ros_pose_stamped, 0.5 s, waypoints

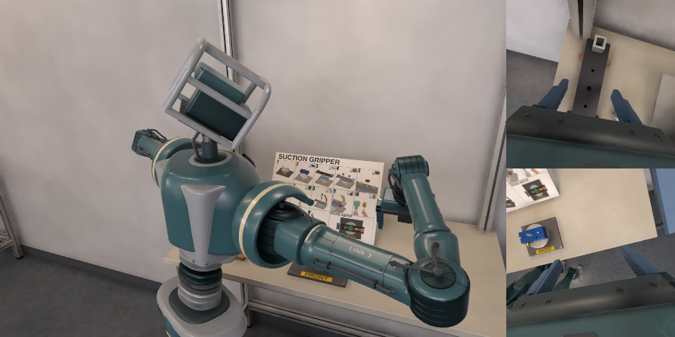R 399 -300 1104, 34 18 -92, 47 -88 1, 110. L 407 526 892, 37 23 -90, 52 -85 0, 79. Base. Camera -382 -762 1644, 53 75 -39, 80 -59 -6
right_pose: {position: {x: 0.3986, y: -0.2999, z: 1.1036}, orientation: {x: -0.951, y: -0.237, z: -0.192, w: 0.045}}
right_gripper: {position: 0.1100}
left_pose: {position: {x: 0.4074, y: 0.5262, z: 0.8923}, orientation: {x: -0.938, y: -0.263, z: -0.216, w: 0.061}}
left_gripper: {position: 0.0795}
base: {forward: 0.0000, left: 0.0000, turn_left: 0.000}

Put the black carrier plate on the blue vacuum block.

left_pose: {position: {x: 0.4093, y: 0.5258, z: 0.8414}, orientation: {x: -0.938, y: -0.264, z: -0.219, w: 0.058}}
base: {forward: -0.0001, left: 0.0000, turn_left: 0.000}
